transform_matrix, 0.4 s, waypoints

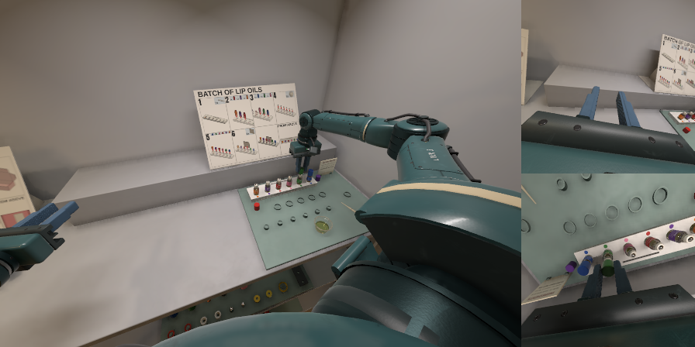R 460 -545 108, 0 0 -100, 38 93 0, 21. L 562 141 244, 86 -50 -14, -50 -86 0, 32. Base. Head -37 38. Camera 98 -53 536, 63 -48 -61, -61 -79 0
right matrix: -0.927 0.375 0.003 0.460 0.375 0.927 0.003 -0.545 -0.002 0.004 -1.000 0.108; gripper: 0.021
left matrix: 0.122 -0.503 0.856 0.562 -0.067 -0.865 -0.498 0.141 0.990 0.003 -0.139 0.244; gripper: 0.032
base: 0.000 0.000 0.000
head: -0.654 0.659

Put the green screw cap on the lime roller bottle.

right matrix: -0.922 0.388 0.001 0.456 0.388 0.922 0.003 -0.545 0.000 0.004 -1.000 0.090; gripper: 0.013
left matrix: 0.121 -0.503 0.856 0.562 -0.067 -0.865 -0.498 0.141 0.990 0.003 -0.139 0.245
head: -0.652 0.659
